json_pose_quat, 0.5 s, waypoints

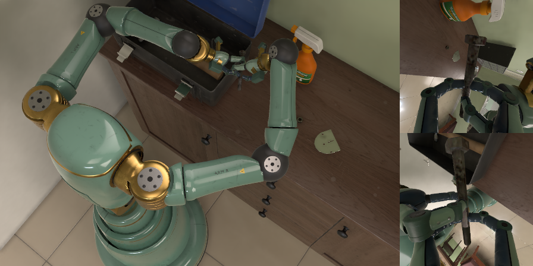R 410 -158 246, -26 51 -82, 39 -72 -57, 3, tips 0 -9 84, 0 5 84. L 431 -156 248, 38 -73 -57, 37 -45 81, 3, tips 0 8 83, 0 -5 84. Camera -65 -473 1337, 25 26 -93, 60 -80 -6
{"right": {"position": [0.410, -0.158, 0.246], "rotation": [0.293, -0.925, -0.231, 0.069], "gripper": 0.003, "thumb": [0.000, -0.009, 0.084], "index": [0.000, 0.005, 0.084]}, "left": {"position": [0.431, -0.156, 0.248], "rotation": [0.454, 0.848, 0.261, 0.084], "gripper": 0.003, "thumb": [0.000, 0.008, 0.083], "index": [0.000, -0.005, 0.084]}}

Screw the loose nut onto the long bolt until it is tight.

{"right": {"position": [0.410, -0.157, 0.246], "gripper": 0.011, "thumb": [0.000, -0.014, 0.085], "index": [0.000, 0.009, 0.084]}, "left": {"position": [0.431, -0.155, 0.248], "gripper": 0.000, "thumb": [0.000, -0.005, 0.073], "index": [0.000, 0.017, 0.064]}}
